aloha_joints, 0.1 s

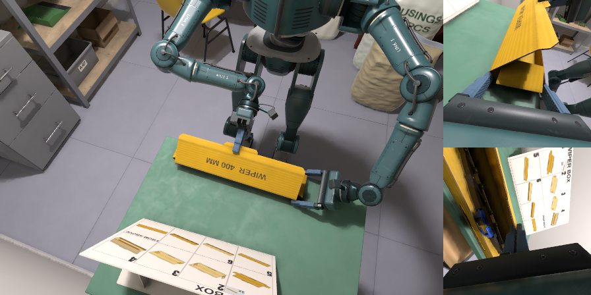R joints 67 20 -103 112 -5 -92 12, 498 -19 102, 93 1 -37, 37 0 93, 1. L joints 86 36 -141 58 -165 -63 52, 524 204 15, 0 -86 -50, -100 -1 1, 97. Torso joints 386. Base. Camera 906 110 871, -45 -20 -87, -34 94 -4
[1.495, 0.635, -2.456, 1.012, -2.871, -1.092, 0.909, 0.88, 1.176, 0.344, -1.798, 1.950, -0.092, -1.603, 0.207, 0.01, 0.386, 0.000, 0.000, 0.000]

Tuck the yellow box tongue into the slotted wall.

[1.495, 0.636, -2.455, 1.011, -2.871, -1.093, 0.906, 0.87, 1.173, 0.343, -1.801, 1.947, -0.091, -1.605, 0.206, 0.00, 0.386, 0.000, 0.000, 0.000]
